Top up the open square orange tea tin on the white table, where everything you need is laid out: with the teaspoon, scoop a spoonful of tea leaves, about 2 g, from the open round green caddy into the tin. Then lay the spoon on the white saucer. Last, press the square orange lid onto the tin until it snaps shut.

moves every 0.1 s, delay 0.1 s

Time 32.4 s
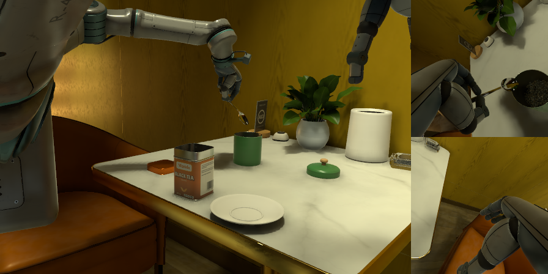C512 R559505358500600501595499531093t515490622i521603619m504605623r487605619l472602598e501475271 L518533521486599510454502411000t518462604i520446603m507467578r492470570l483469563e427479473

L500501501493500501500
L501502501490500502500
L502503500490501504500t500497497i500502499r500500499
L504506499497503508500
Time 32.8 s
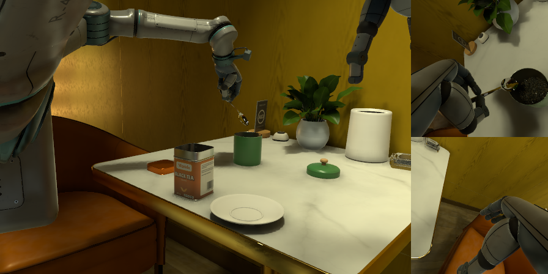C512 R559505358500600501595499531093t515490622i521603619m504605623r487605619l472602598e501475271 L518534520483598497454489412000t518462604i520446603m507467578r492470570l483469563e431481473

L507508499504504512500
L509511498508505514500
L509512499510506514500
L509512500510506514500
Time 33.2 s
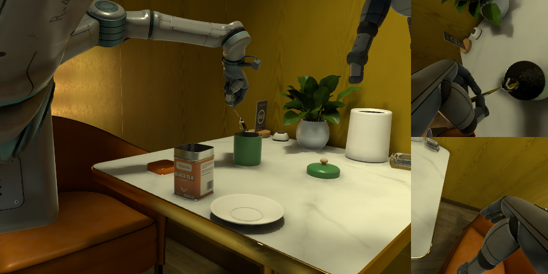C512 R559505358500600501595499531093t515490622i521603619m504605623r487605619l472602598e501475271 L521539520464593508450488415000t518462604i520446603m507467578r492470571l483470563e442482468

L508513499510504514500
L508516497511502514500
L508520495511501512500
L506521495509500510500
